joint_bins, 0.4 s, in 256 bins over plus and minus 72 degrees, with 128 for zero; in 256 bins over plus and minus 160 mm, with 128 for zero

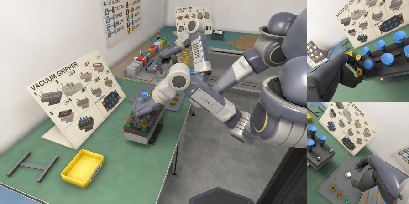R joints -21 50 44 111 -15 -115 -43, 490 -248 993, 1 0 -100, 98 21 1, 32, tips 15 23 124, 24 70 125, 7 70 126, -10 40 66, -21 39 60. L joints -77 47 63 114 -56 -89 5, 452 92 937, 0 -1 -100, -94 -34 1, 18, tips 14 -30 124, 24 -64 126, 6 -63 125, -10 -40 59, -21 -39 53. Torso joints 554. Base. Camera 210 572 1411, 32 -75 -57, -92 -40 0

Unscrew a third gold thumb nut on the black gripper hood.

128 128 128 128 128 128 128 86 128 128 128 128 128 128 128 128 128 128 128 128 128 128 128 132 142 123 100 82 114 201 7 128 126 127 128 129 127 128 129 127 128 127 126 128 127 127 129 128 128 128
